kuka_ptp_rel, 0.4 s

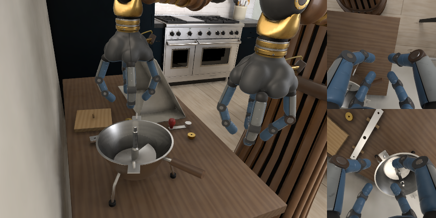R joints -9 17 -13 78 4 -94 -54, 635 -52 220, 0 0 -100, 24 97 0, 75, tips 0 -47 178, 47 0 179, 0 47 179, -47 0 179. L joints -7 -13 3 111 1 -98 -41, 437 222 217, 0 0 -100, -71 71 0, 49, tips 0 35 179, 34 0 179, 0 -34 179, -34 0 179. Torso joints 801. Camera 841 540 508, -42 -78 -47, -89 45 6

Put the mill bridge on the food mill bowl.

R: PTP_REL {A1 4.27, A2 -2.14, A3 -1.33, A4 2.58, A5 -0.08, A6 -0.43, A7 -18.32}
R: GRIP(74.4)
